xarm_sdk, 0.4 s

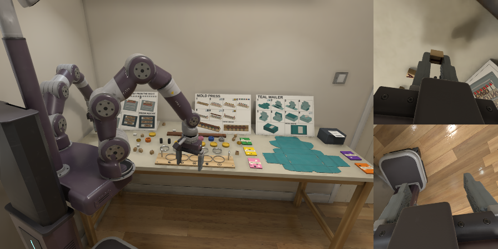R 285 -386 147, 0 1 -100, 0 -100 -1, 94. L 454 405 79, 1 1 -100, 72 69 1, 21. Base. Camera -384 -703 674, 82 41 -41, 45 -89 1
right.set_servo_cartesian([285.0, -386.4, 146.7, -179.7, 0.0, 0.0])
right.set_gripper_position(850)
left.set_servo_cartesian([454.2, 405.4, 79.5, 179.2, -0.1, 133.8])
left.set_gripper_position(191)
base.move(0.0, 0.0, 0.0)

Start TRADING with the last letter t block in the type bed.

right.set_servo_cartesian([284.9, -386.7, 146.7, -179.6, 0.0, 0.0])
left.set_servo_cartesian([414.4, 294.7, 79.8, 179.9, 0.0, 125.4])
left.set_gripper_position(149)
